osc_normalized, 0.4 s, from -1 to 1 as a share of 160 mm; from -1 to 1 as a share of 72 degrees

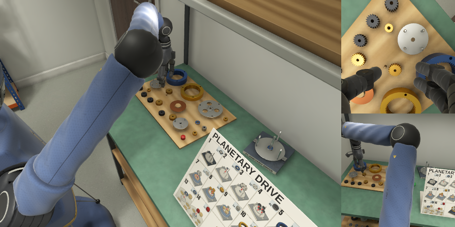R 749 136 90, 0 0 -100, 73 69 0, 58, tips 0 -41 176, 15 40 178, -15 40 178. Base. Camera 293 -747 844, 34 62 -71, 87 -49 -2

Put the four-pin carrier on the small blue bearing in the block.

[-0.097, 0.319, -0.031, -0.006, -0.004, 0.046, 0.23, 0.000, 0.000, 0.000, 0.000, 0.000, 0.000, 0.000, 0.000, 0.000, 0.000, 0.000, 0.000]
